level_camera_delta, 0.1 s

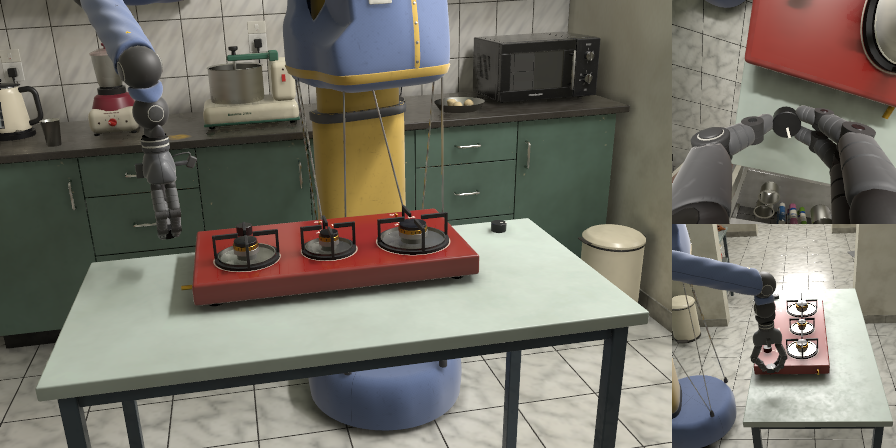R -411 525 1463, 0 100 -1, 37 -1 -93, 26, tips 0 -24 175, 15 24 177, -15 25 178. Base. Camera 632, -2 34 94, 100 5 0

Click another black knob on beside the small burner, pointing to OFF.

R524477504500492500485t500524490i500481493m500480493 B500500500
